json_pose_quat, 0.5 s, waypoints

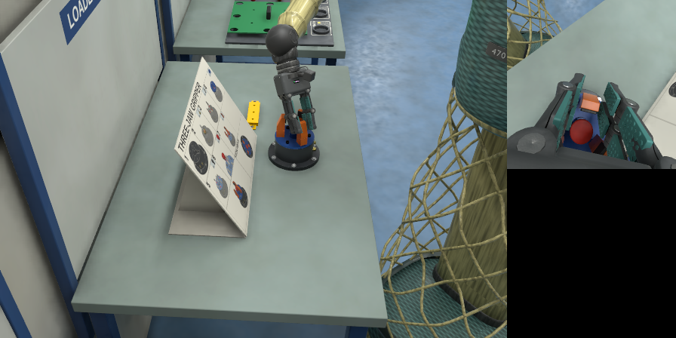R 394 -375 128, 9 55 -83, 99 -16 -1, 30. Base. Camera 1175 522 944, -44 -64 -63, -82 57 0
{"arm": {"position": [0.394, -0.375, 0.128], "rotation": [0.192, -0.728, -0.619, -0.222], "gripper": 0.030}, "base": [0.000, 0.000, 0.000]}

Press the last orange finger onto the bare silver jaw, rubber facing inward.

{"arm": {"position": [0.394, -0.379, 0.158], "rotation": [0.193, -0.728, -0.619, -0.222], "gripper": 0.070}}
